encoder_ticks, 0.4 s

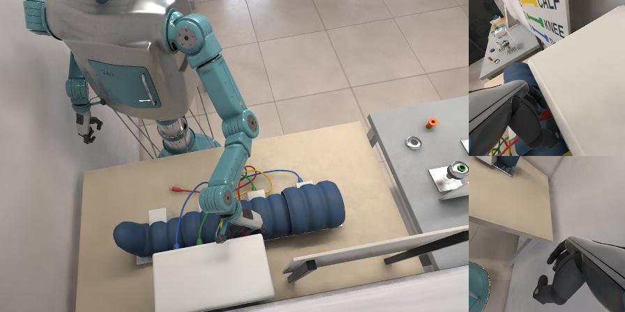R joints -42 21 -12 139 -10 -68 36, 184 -232 871, -17 3 -99, 97 -17 -17, 16, tips 17 25 106, 17 69 108, 7 44 74. L joints 33 33 -7 85 7 -110 113, 495 475 1001, 33 -13 -93, 38 -89 26, 16, tips 17 -25 106, 17 -69 108, 7 -44 74. Torso joints 429. Base. Camera 665 547 1928, -41 -16 -90, -22 97 -7
1566,2285,1913,3625,1934,1279,2462,16,17,25,106,17,69,108,7,44,74,2422,2419,1973,3021,2130,798,3336,16,17,-25,106,17,-69,108,7,-44,74,429,0,0,2048

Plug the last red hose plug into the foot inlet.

1566,2284,1912,3625,1933,1279,2462,16,16,25,106,17,69,108,7,44,74,2355,2505,1949,3198,2245,739,3410,16,17,-25,106,17,-69,108,7,-44,74,429,0,0,2048
